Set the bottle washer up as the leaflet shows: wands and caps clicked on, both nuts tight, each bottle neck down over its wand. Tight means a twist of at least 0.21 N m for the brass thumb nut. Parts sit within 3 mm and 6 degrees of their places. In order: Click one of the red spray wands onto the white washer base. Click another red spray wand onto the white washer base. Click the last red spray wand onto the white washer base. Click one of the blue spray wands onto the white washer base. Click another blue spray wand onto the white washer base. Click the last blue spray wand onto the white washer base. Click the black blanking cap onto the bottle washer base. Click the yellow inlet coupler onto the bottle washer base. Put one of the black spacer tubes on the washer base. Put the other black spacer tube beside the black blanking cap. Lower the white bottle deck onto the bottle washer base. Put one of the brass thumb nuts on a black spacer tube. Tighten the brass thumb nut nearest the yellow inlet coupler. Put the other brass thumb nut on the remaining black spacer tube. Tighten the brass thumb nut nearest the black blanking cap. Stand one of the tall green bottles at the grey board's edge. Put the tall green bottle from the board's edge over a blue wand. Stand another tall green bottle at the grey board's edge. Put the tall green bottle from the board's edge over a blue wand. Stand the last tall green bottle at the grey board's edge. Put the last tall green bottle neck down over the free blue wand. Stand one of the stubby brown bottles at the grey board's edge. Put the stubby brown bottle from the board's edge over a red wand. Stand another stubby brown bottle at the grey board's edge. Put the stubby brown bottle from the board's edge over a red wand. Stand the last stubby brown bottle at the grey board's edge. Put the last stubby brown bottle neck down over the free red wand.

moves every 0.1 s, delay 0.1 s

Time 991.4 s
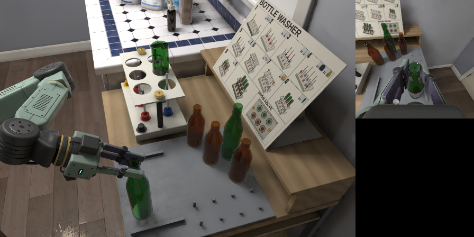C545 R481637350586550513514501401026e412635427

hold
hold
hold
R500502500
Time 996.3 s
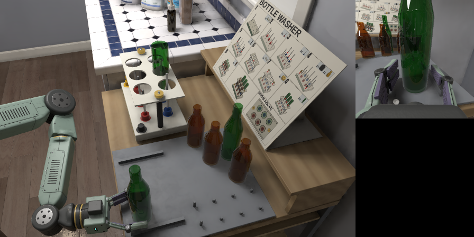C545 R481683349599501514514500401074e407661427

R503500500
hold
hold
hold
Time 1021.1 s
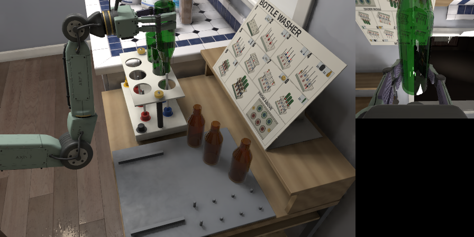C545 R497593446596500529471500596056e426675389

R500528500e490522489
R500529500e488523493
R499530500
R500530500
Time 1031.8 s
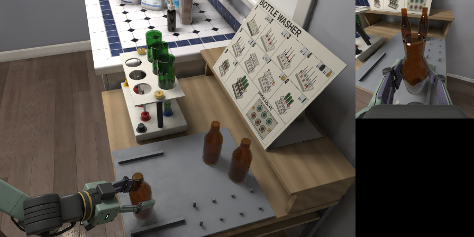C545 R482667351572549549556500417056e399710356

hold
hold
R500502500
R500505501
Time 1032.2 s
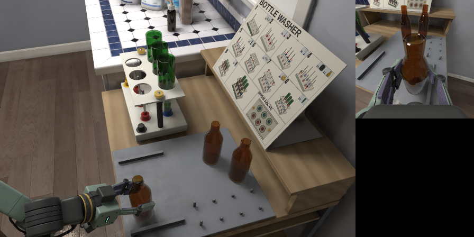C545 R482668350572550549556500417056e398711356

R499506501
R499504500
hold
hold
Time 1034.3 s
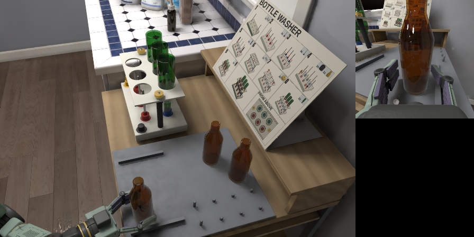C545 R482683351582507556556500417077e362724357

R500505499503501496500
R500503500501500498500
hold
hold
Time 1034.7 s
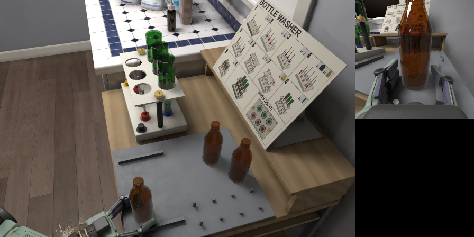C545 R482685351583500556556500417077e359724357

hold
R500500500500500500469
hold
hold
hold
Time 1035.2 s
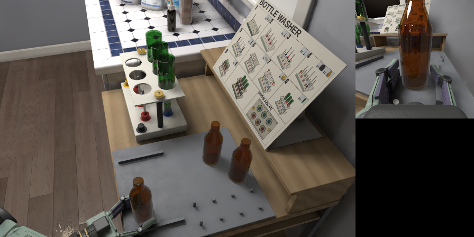C545 R482685351583500556556500417067e359724357

hold
hold
hold
hold
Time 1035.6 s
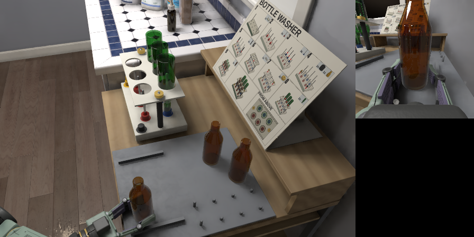C545 R482685351583500556556500417056e359724357

hold
hold
R499488501
R499474502
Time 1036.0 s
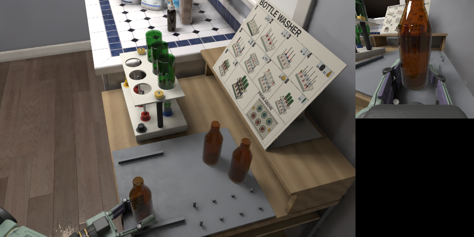C545 R482685351583501556556500417056e360724357

R499461508494500497500
R498453516487501492500
R498452529478502487500
R497454539471502483500
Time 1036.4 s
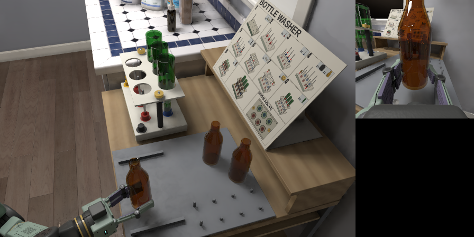C545 R481667356584502555554484417056e369722358

R497459546468501481500
R498464550466501480500
R500467548466501480500
R501466548466501480500
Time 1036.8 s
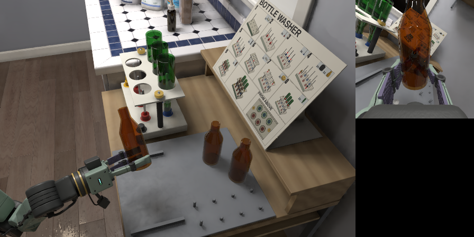C545 R480650377586503551540432438056e377720363

R503466547466502480500
R503466547466502481500
R502465549466502481500
R500463552466502481500
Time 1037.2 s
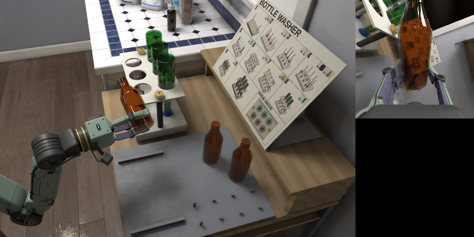C545 R481635398588503547513402483056e390715372

R497462551465502481500
R494462547465503482500e530475527
R491462547465504483500
R488464546465504484500
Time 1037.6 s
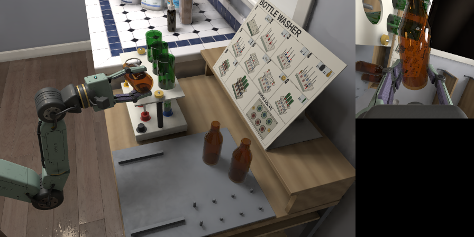C545 R479619420591502542485408537056e404703383

R489469545464504485500
R490473547464503486500
R492479549464503486500
R493486547465503487500
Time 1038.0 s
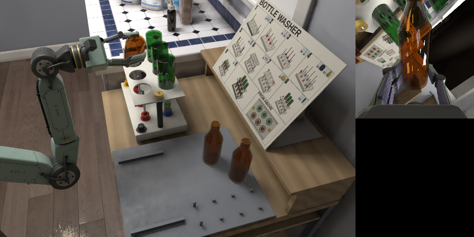C545 R474605443594501534470454584056e415689392

R494494542468503488500
R494502534473502491500
R496513523482501494500
R497520512491500497500e492513497
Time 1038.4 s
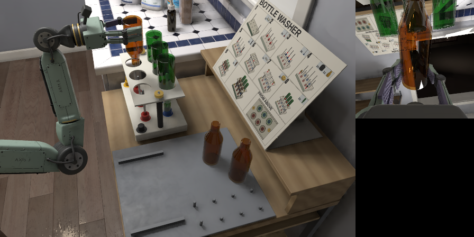C545 R471604458595500530470494595056e419683394

R499519505496500499500
R499514502
R500507500
hold
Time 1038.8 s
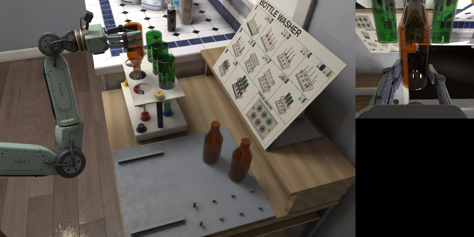C545 R471612460596500529471500596056e416688393

hold
hold
R500509498
R500519497
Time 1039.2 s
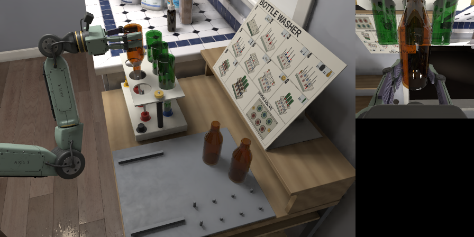C545 R471613459596500529471500596056e415689392

R500528498
R500532500
R500534500
R500533499
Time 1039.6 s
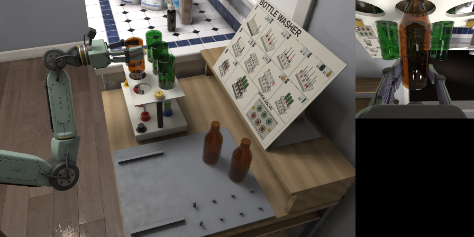C545 R471627459596500529471500596056e408699386

R500532499
R500530499
R500524499
R500516500
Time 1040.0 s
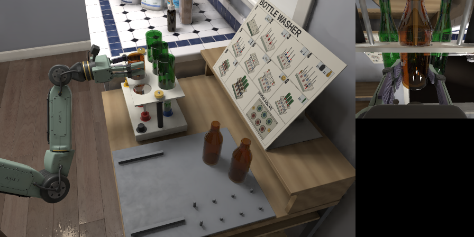C545 R471641459596500530470500596056e399707381

R500508500
hold
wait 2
R500500501
R500502502
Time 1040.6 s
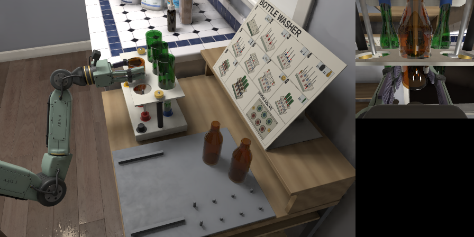C545 R471642459596500529471500596056e398708381

R500504502499500499500
R499504501
hold
R500500500
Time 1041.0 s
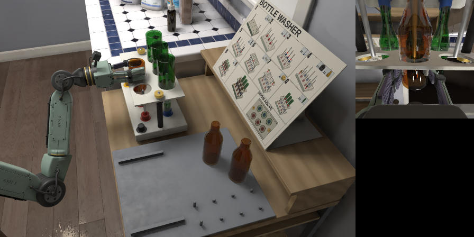C545 R471644459596500529471501596056e397709380

hold
hold
R500500500501500500515
R500500500501500500512
hold
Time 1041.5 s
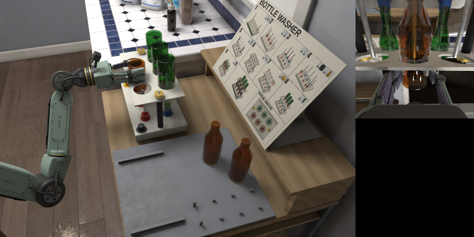C545 R471644459596499529471500596061e397709380

hold
hold
hold
R500498500
R500488500
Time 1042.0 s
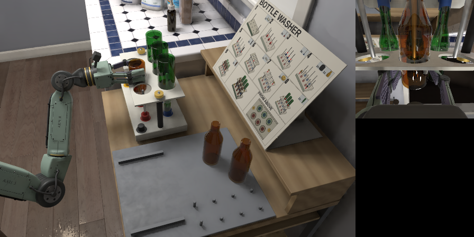C545 R471644459596500529471500596068e397709380

R500477499
R501472493505500503500
R503472486512500505500
R507476478522501509500
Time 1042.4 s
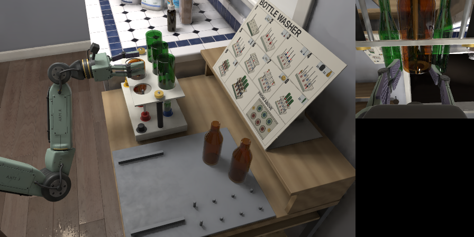C545 R471632456596501529471490595068e404704384

R512482472530502513500
R515488468535503514500
R516491467537504515500
R518494468538505515500
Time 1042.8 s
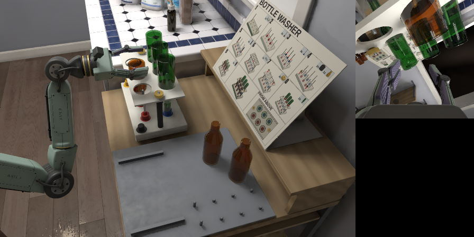C545 R479626441596509527485433573068e406701385

R519495469538506514500
R519497471537506514500e500497507
R519499471538507514500
R518503472538508514500
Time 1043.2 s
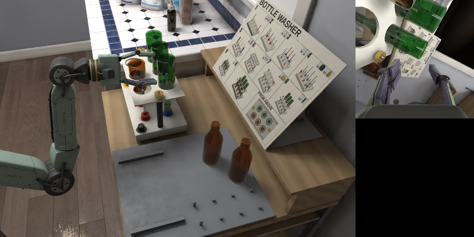C545 R486625430596514525506405531068e406700388

R519506471539509514500
R519511472539510513500
R519516474538510513500
R520522475538511513500
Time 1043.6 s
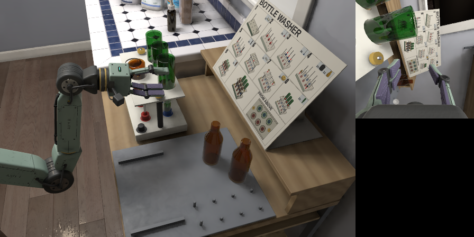C545 R495630417595521522527408471068e405700389

R521526475537512513500
R523533476537512513500
R523538477537513512500
R524541478537514512500
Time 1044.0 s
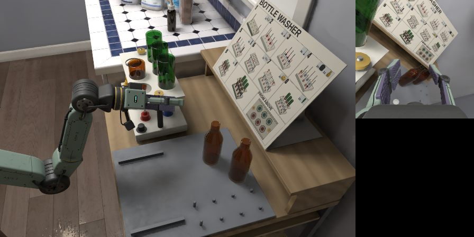C545 R507646406594530519531453418068e401704389

R524540479535515511500e490506503
R523537482532514510500
R521532486526511508500
R520524491516507505500
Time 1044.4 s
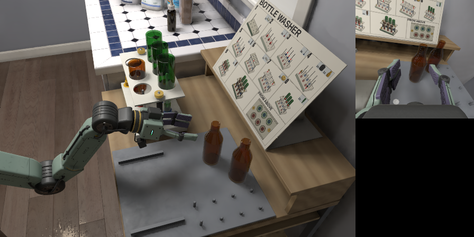C545 R516660399592535516519495402068e398705389

R517514498506503502500
R510506500
hold
hold
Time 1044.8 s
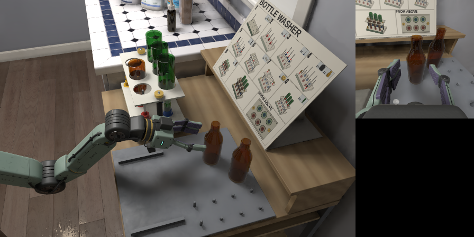C545 R521664398592536515516500401068e399705389

R508501499
R517504498
R520506499
R520507501
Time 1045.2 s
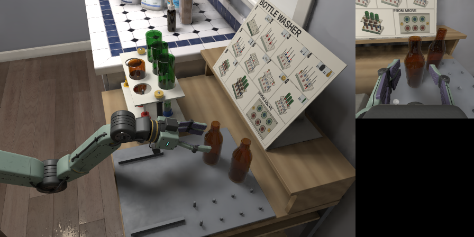C545 R527666398592536515516500401068e402703389

R520506502
R519507502
R517507502
R515506503
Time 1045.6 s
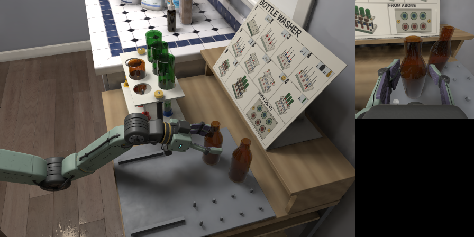C545 R535669399592536515516500401068e406700390

R508504502
hold
hold
R500500500500500500478
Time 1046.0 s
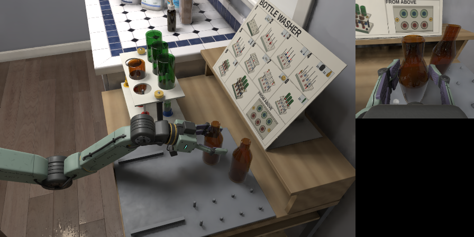C545 R537670399592536515516500401068e406699390

hold
hold
hold
hold
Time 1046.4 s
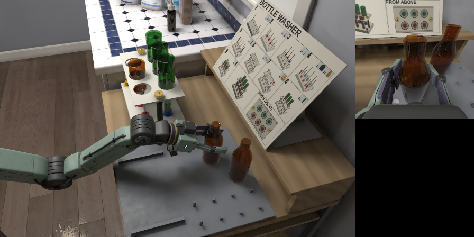C545 R537670400592536515516500401056e406699390

R500500499
hold
hold
hold
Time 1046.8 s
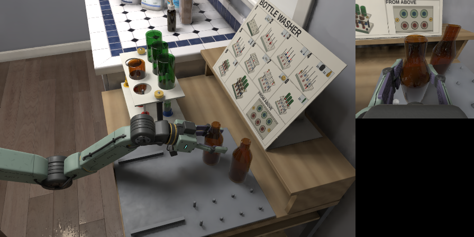C545 R537670399592536515516500401056e406699390

hold
R499488498
R496476495500499500500
R485471487500496500500
R474475479500494500500
